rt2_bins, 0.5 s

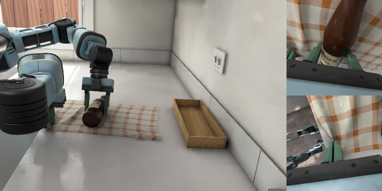R 356 35 19, 1 20 -98, 100 -7 0, 2. L 505 106 32, -4 -38 -93, 99 -12 0, 61. Base. Camera 595 -844 433, 8 94 -33, 100 -7 6

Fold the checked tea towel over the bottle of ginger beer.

0 128 128 128 128 128 128 255 128 128 126 129 129 128 52 128 128 128
